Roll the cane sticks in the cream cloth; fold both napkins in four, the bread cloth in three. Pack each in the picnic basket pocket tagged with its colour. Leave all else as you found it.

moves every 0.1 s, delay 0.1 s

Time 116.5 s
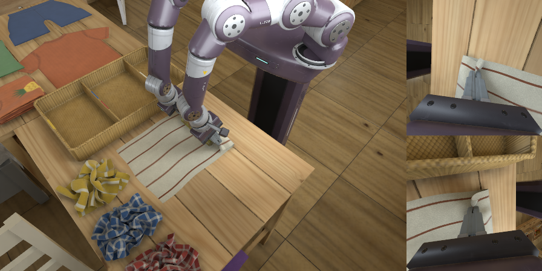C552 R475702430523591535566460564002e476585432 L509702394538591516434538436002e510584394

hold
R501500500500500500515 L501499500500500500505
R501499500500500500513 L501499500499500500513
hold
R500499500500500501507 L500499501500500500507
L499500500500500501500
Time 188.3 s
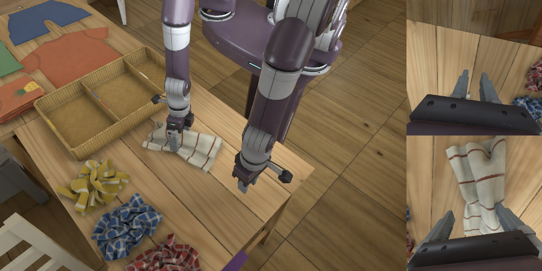C552 R476697392497600491532509594094e485573417 L528684342500600500428499430028e539560360

R498500495503500499500
R498500494503500499500
R498500494502500499500
R497500494502500499500
R497500494
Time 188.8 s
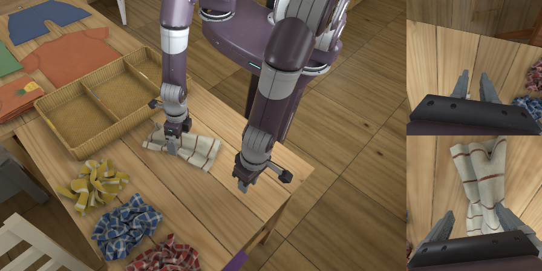C552 R475697389499600498532502595094e484575416 L528684342500600500428499430028e539560360

R497501494501500499500
R498501494
R498501493500500500500
R498502495
R498502497
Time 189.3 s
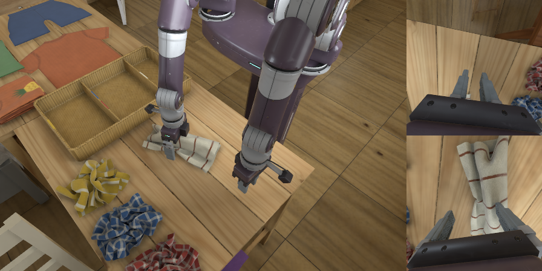C552 R474697385500600501532499595094e484577415 L528684342500600500428499430028e539560360

hold
hold
hold
hold
hold
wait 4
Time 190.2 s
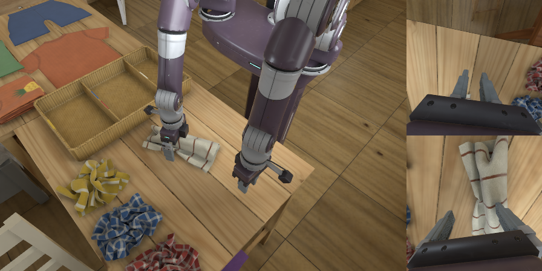C552 R473697384500600501532499595094e483578414 L528684342500600500428499430028e539560360

hold
hold
hold
hold
hold
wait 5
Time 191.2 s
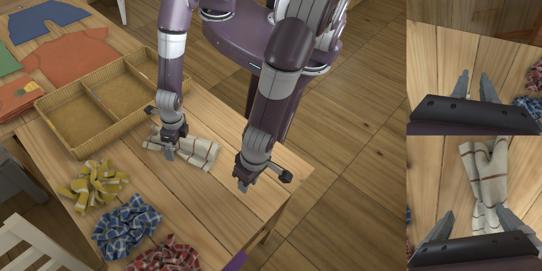C552 R473697384500600501532499595094e483578414 L528684342500600500428499430028e539560360

hold
hold
hold
hold
hold
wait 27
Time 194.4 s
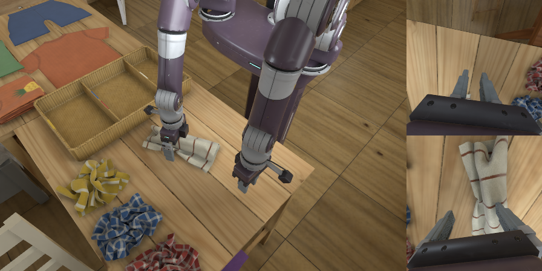C552 R473697384500600501532499595094e483578414 L528684342500600500428499430028e539560360

hold
hold
hold
hold
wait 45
R500499502
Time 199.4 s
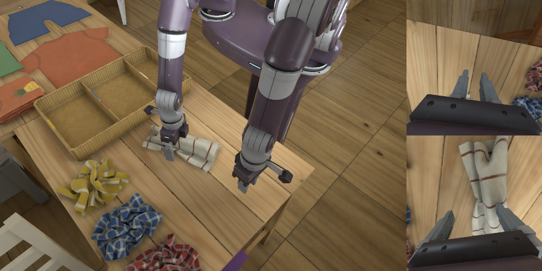C552 R473697384500600501532499595094e483578414 L528684342500600500428499430028e539560360

R501496503498501501500
R502495506496501502500
R503494510495500502500
R504496513493500502500
R505498515491500503500
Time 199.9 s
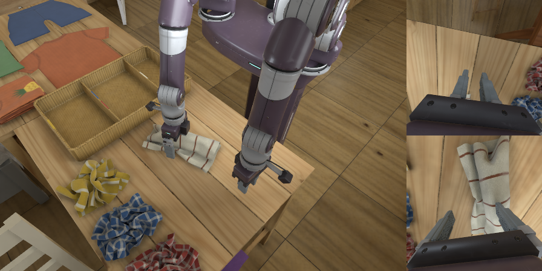C552 R474695386498600496532504595094e484574416 L528684342500600500428500430028e539560360

R505500516491500503500
R505501516490500504500
R504504514489500504500
R504507512488500504500
R504510509488500504500
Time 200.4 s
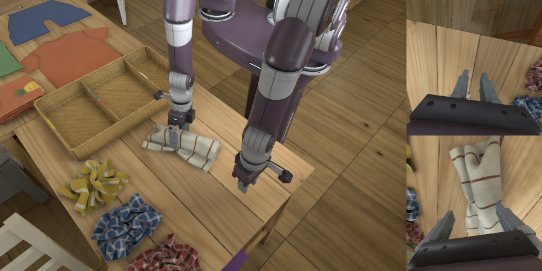C552 R476696393492597478532523592094e485572419 L528684342500600500428500430028e539560360

R503511507489500504500
R502512505491500503500
R500512503494500502500
R499510500496500502500
R499509498497500501500
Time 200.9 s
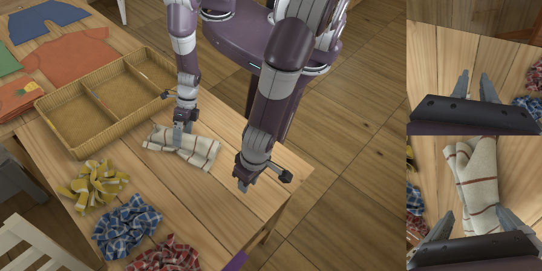C552 R477702396487591461530541586094e484580417 L528684342500600500428499430028e539560360

R498504495
R498501495
R498499494501500500500
R498497495503500499500
R498495496504500499500
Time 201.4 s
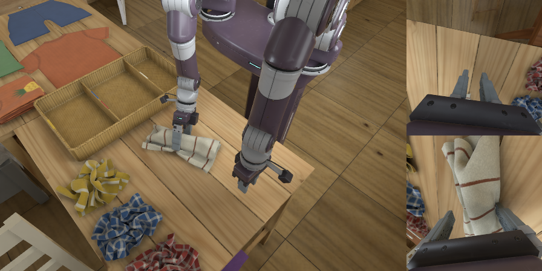C552 R476705394486591460529542586094e484583416 L528684342500600499428499430028e539560360

R498494497504500499500
R499494497505500498500
R499494497505500498500
R498494496504500498500
R498494496504500498500
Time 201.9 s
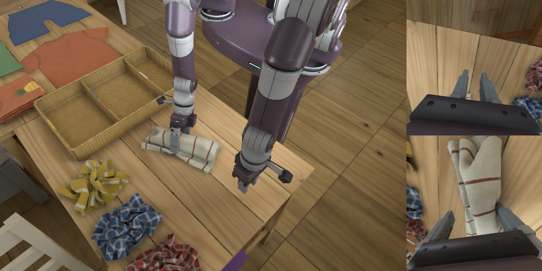C552 R475702391489594468530534589094e484579417 L528684342500600500428499430028e539560360

R498495495504500499500
R498496496504500499500
R498495495504500498500
R498495495504500498500
R498496495504500499500
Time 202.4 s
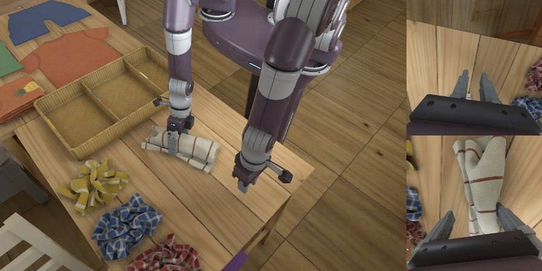C552 R474700388492597476531526591094e484576417 L528684342500600500428499430028e539560360

R499497495504500499500
R499497495504500498500
R498497495504500498500
R497497495503500499500
R497498494503500499500
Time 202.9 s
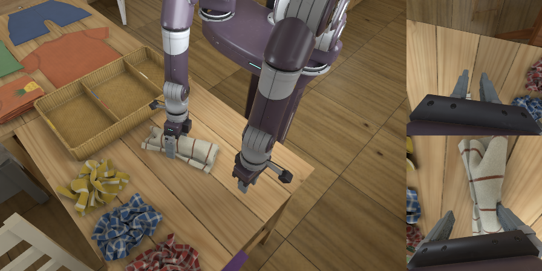C552 R473698385495598484532517593094e484576416 L528684342500600500428499430028e539560360

R498498495504500499500
R498498495504500499500
R498498494503500499500
R498499494503500499500
R497499494503500499500
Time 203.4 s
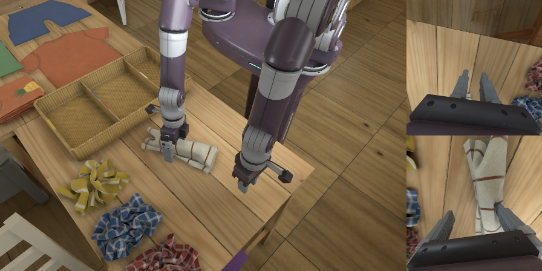C552 R472698382496599490532510594094e484577415 L528684342500600500428499430028e539560360

R497499495503500499500
R498499495503500499500
R498499494502500499500
R498500494502500499500
R498500494502500499500
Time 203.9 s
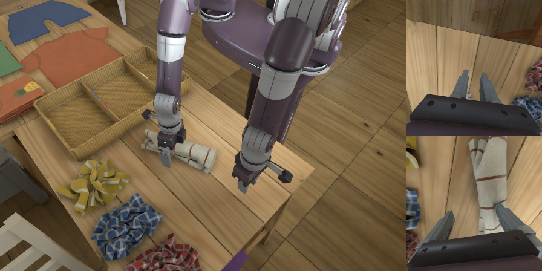C552 R471698378498600496532504595094e483580414 L528684342500600500428499430028e539560360

R498500494
R497500494501500500500
R497501494
R497500493
R498500495
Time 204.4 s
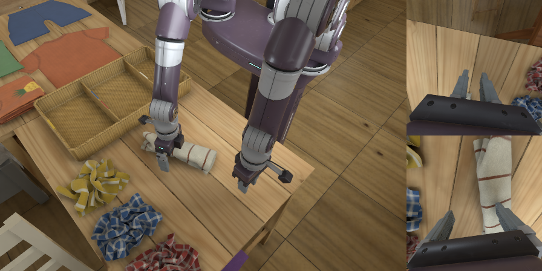C552 R470698374499600500532501595094e483584412 L528684342500600500428499430028e539560360

R499500497
hold
hold
hold
hold
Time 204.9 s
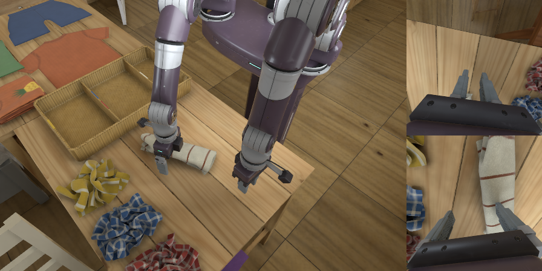C552 R469698372499600499532501595094e483585412 L528684342500600500428499430028e539560360

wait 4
R500497502e497496498 Le500501501
R500494503500500499500
R501492506499500499500
R502491508498500500500
R503493511497500501500
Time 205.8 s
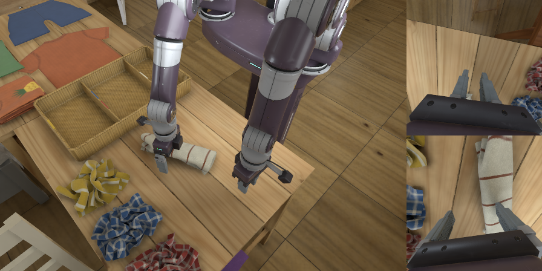C552 R469697373500600499532501595094e482582412 L528684342500600500428500430028e540560360

R504496513495500502500
R505498515494500502500
R505498516493500502500
R505498516493500502500
R505498516493500503500
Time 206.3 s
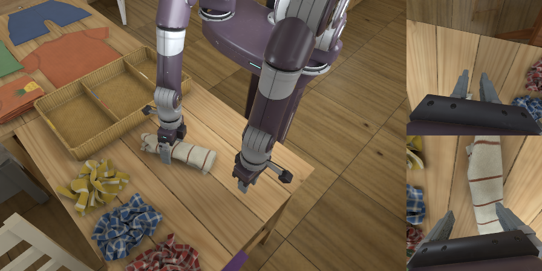C552 R471695379497599489532511594094e483575414 L528684342500600500428500430028e540560360

R504500515493500503500
R505502513493500502500
R505505511491500502500e501504506 Le500501499
R504508510490500503500
R503509509490500504500
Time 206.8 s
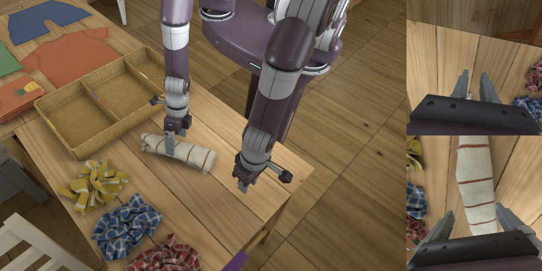C552 R474696386492597475531526591094e484573417 L528684342500600500428500430028e540560360

R502509508491500503500
R502511505493500502500
R501511503495500502500
R500509501
R500507501498500501500
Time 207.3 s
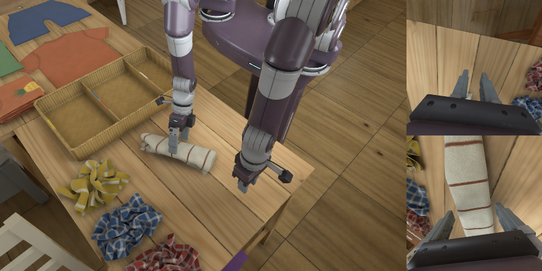C552 R474702389488591461530541586094e484580416 L528684342500600500428499430028e540560360

hold
hold
R500499501
R500500501
hold
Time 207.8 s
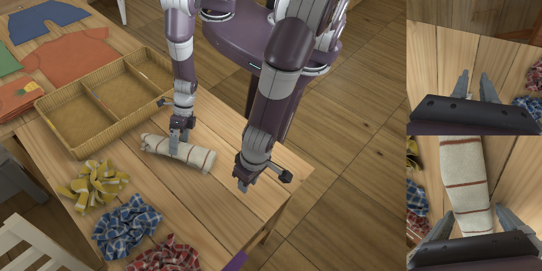C552 R474704389487591460529542586094e483582416 L528684342500600500428499430028e540560360

hold
Re497500493 Le500500500
hold
Re497501492 Le500501501
hold
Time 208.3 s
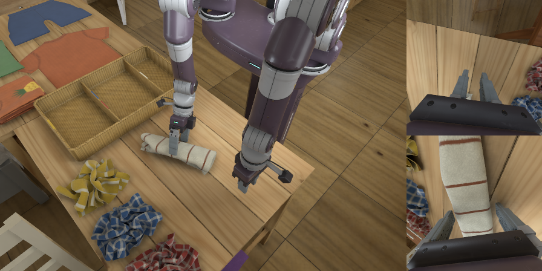C552 R474704389487591460529542586094e483582414 L528684342500600500428500430028e540560360

hold
R500499499
R499499497
R498499496
R497499495
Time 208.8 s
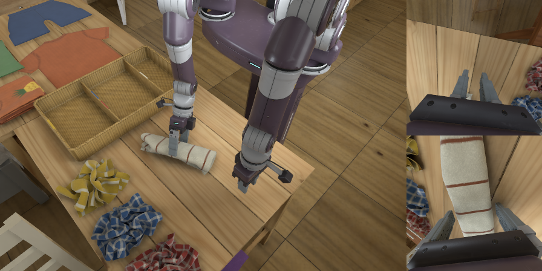C552 R474704388487591460529542586094e482582413 L528684342500600500428499430028e540560361

R498499495501500500500
R498498496502500499500
R499496496503500499500
R499494497504500498500
R499494497504500498500
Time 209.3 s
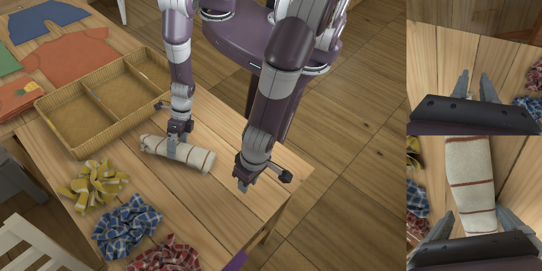C552 R473703385488592463530539587094e482581413 L528684342500600500428499430028e540560361

R498494496504500498500
R498494496505500499500
R498494496505500499500
R499495496504500498500
R498496496504500498500
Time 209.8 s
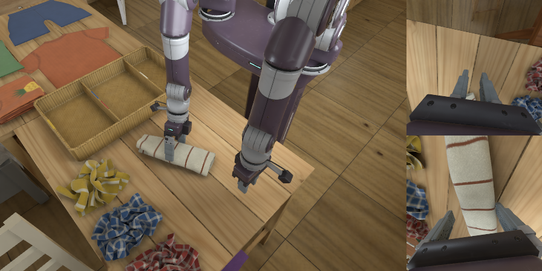C552 R472700382491595471531530590094e483578413 L528684342500600500428499430028e540560361

R498496496504500499500
R498496496504500499500
R498496496504500499500
R498496496504500499500
R498497495503500499500
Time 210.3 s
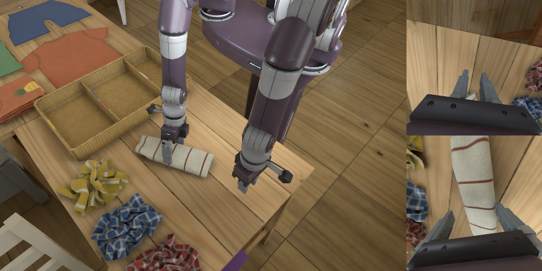C552 R471699380493598479531522592094e483577413 L528684342500600500428499430028e540560361

R498497495503500498500
R499497495503500498500
R499497495503500498500
R498497494503500499500
R497498495504500499500
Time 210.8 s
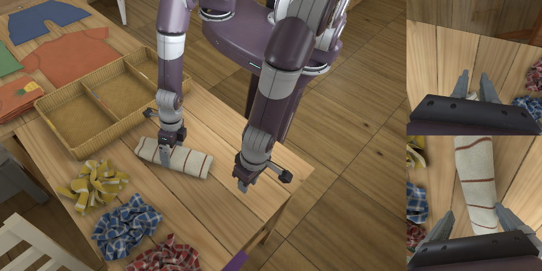C552 R470697376496599485532515594094e483577413 L528684342500600500428499430028e540560361

R498498495504500499500
R498498494503500499500
R498499494503500499500
R498500495503500499500
R498499495503500499500
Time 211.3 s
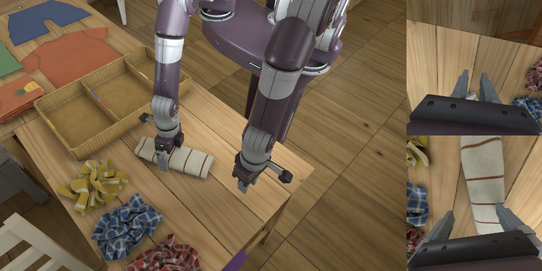C552 R469697373498600493532508594094e482580412 L528684342500600500428499430028e540560361

R498499495502500499500
R497499495502500499500
R497500495502500499500
R497500495502500499500
R498499494502500499500
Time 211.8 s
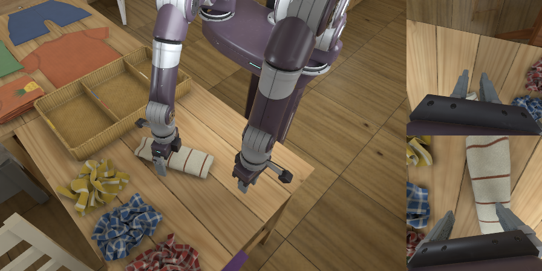C552 R468697369500600498532502595094e482584411 L528684342500600500428499430028e540560361

R498500495
R498500495
R498500497500500500500
R499499498
hold
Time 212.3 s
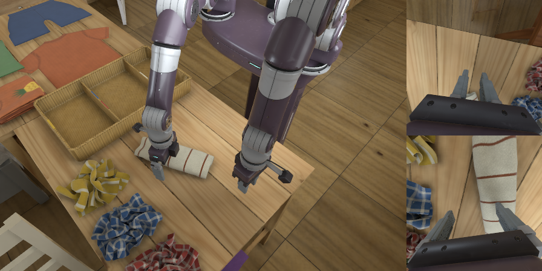C552 R467697366501600500532500595094e482587410 L528684342500600500428499430028e540560361

R500499501
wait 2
R500498503
R501496506
R502494509
R502493511
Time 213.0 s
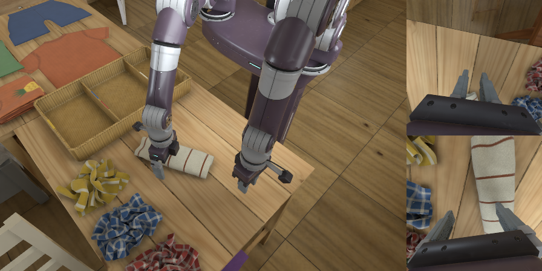C552 R467697368500600499532500595094e482586410 L528684342500600500428500430028e540560361

R503494513
R503496515
R503499516
R504500517
R504500518
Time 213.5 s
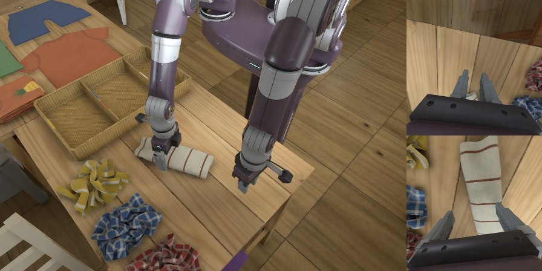C552 R468695374500600499532501595094e482581412 L528684342500600500428500430028e540560361

R504501518
R503504514
R503506510
R501508505
R501509502
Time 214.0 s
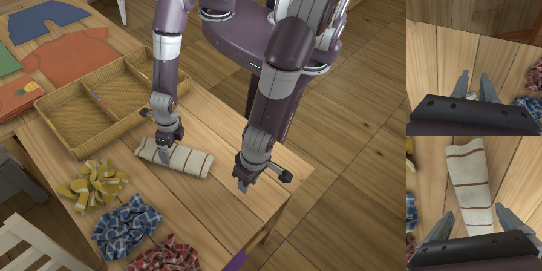C552 R470697381500600499532500595094e481578413 L528684342500600500428499430028e540560361

R500510501
R500510501
R500510501
R500510501
R500510501
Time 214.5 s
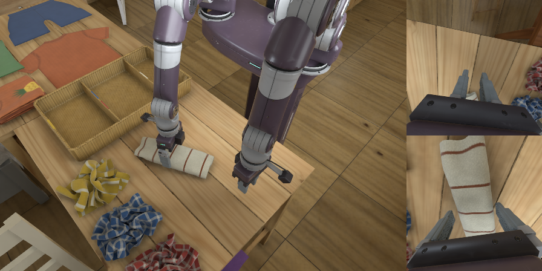C552 R470703381501600500532500595094e481583412 L528684342500600500428499430028e540560361

R500509501
R500509502
R500509502
R500508502
R500506501
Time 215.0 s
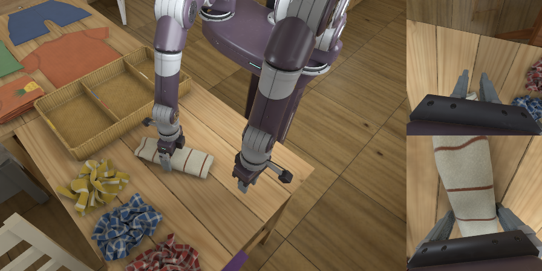C552 R470709381501600500532500595094e480588411 L528684342500600500428499430028e540560361

hold
hold
hold
hold
R500499501500500500491
hold
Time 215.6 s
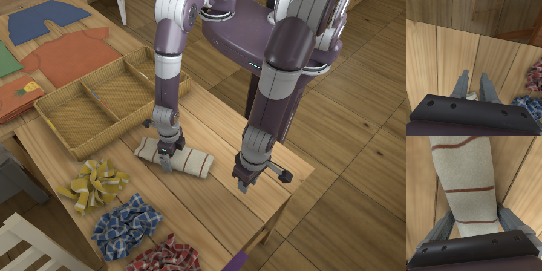C552 R470710381501600500532500595091e480590410 L528684342500600500428499430028e540560361

R500499501500500500497
hold
R500500501500500500492
hold
hold
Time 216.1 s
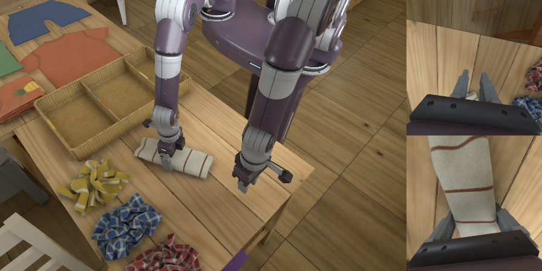C552 R470710381501600500532500595083e480590410 L528684342500600500428499430028e540560361

R500500502499500500490
R500500502499500500490
R500501502500500500490
hold
R500501502500500500490
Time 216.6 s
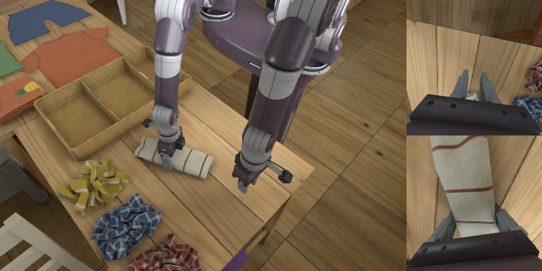C552 R470710381501600499532500595080e480590410 L528684342500600500428499430028e540560361

R501501502500500500490
R501501502500500500490
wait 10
R500501502
hold
R500501501
R500501501501501500514
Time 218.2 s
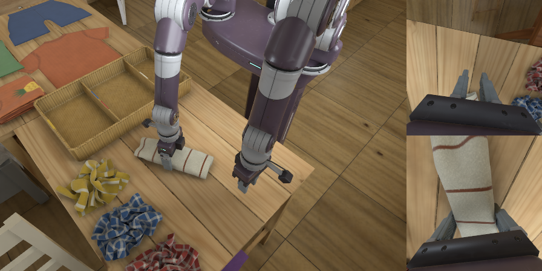C552 R470709381501600499532500595078e480590410 L528684342500600500428499430028e540560361

R500501501501501500508
R499500500500500501500
R499498500497500502500
R500496500493500502500
R501495500489500503503
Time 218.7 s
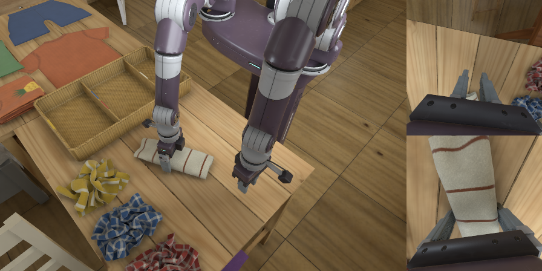C552 R470710380499600498533503594086e481590410 L528684342500600500428500430028e540560361

R500493501486500505500
R499492502485500506500
R500492502485500506500
R501492501485500505500
R500491501487500504500
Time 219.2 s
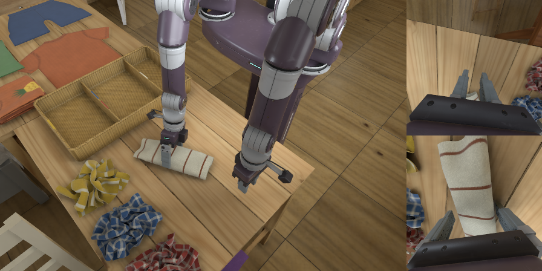C552 R470706380490595472531530590094e481584412 L528684342500600500428500430028e540560361

R499492500493500502500
R499494499
R499495498502500499500
R499494497505500499500
R499493496505500498500
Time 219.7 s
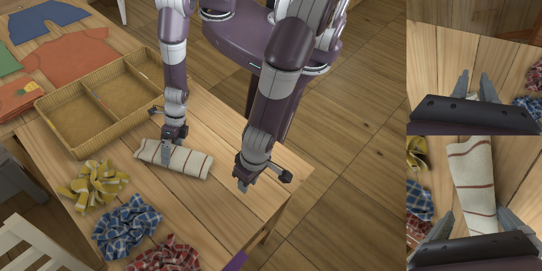C552 R469703379488593465531536588094e481582413 L528684342500600500428500430028e540560361

R499494496505500498500
R498495496505500498500
R498495495504500499500
R498495496504500499500
R498495496504500499500
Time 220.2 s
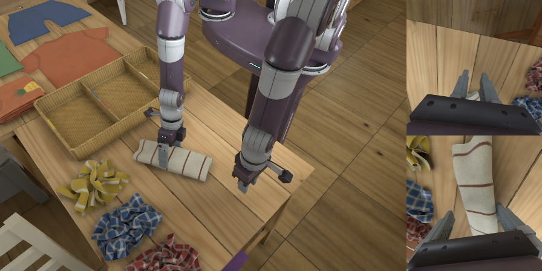C552 R468700377491596474531527591094e481579413 L528684342500600500428499430028e540560361

R497495496504500499500
R498496496504500498500
R499497495504500498500
R498497494503500498500
R498497494503500499500
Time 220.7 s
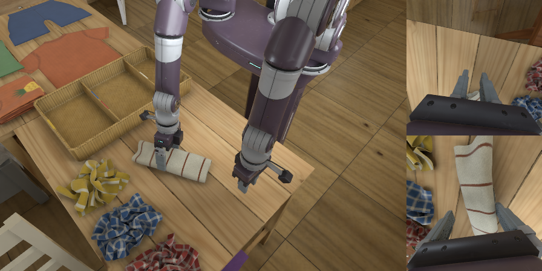C552 R467699373494598482532519593094e481579413 L528684342500600500428499430028e540560361

R498497495504500499500
R498497495504500499500
R498497495503500499500
R498498495503500499500
R498499495503500498500
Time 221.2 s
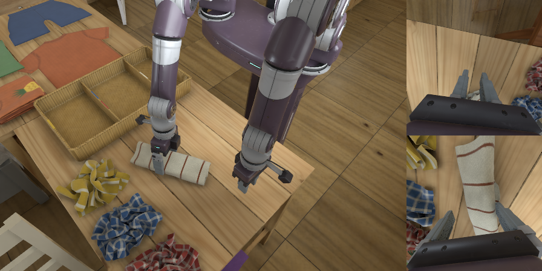C552 R466697370496599489532512594094e481581412 L528684342500600500428499430028e540560361

R497499494503500498500
R497500494503500499500
R497500494503500499500
R498500495503500499500
R498499495503500499500
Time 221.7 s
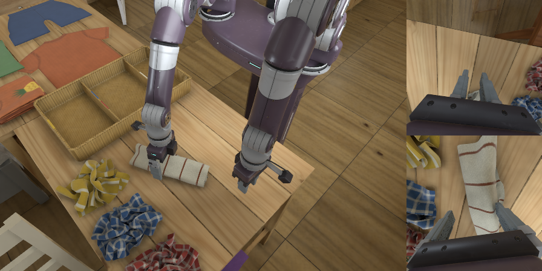C552 R465698366499600495533505594094e481586411 L528684342500600500428499430028e540560361

R498499495503500499500
R499500497503500499500
R499500497
hold
R500499501500500500500
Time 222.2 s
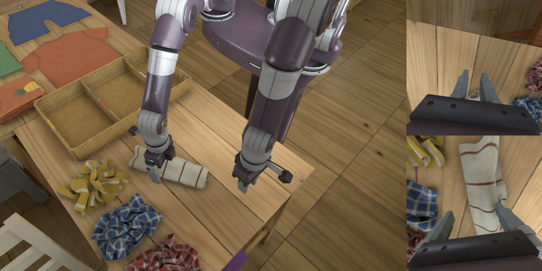C552 R464698363500600500532500595094e481591410 L528684342500600500428499430028e540560361

R500499502
hold
hold
R500499500
R499499499
R498499498
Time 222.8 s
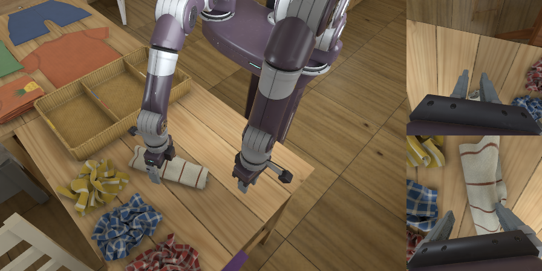C552 R464698363500600500532500595094e481591410 L528684342500600500428499430028e540560361

R498499496
R498499496
R498500496499500500500
R498500496
R498499496
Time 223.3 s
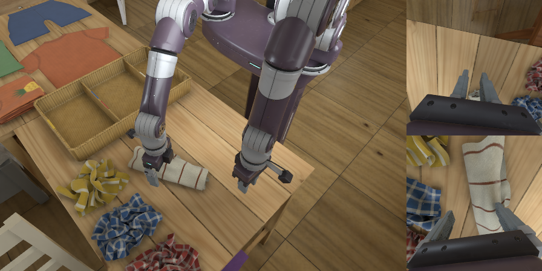C552 R463698361500600500532500595094e480594409 L528684342500600500428499430028e540560361

R498499495
R499500496
R499500498
R499499498
hold
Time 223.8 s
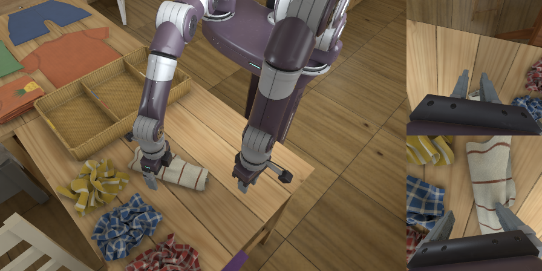C552 R462698358500600500532500595094e480597409 L528684342500600500428500430028e540560361

hold
hold
R500496501
R500493502
R501491504
R502491506
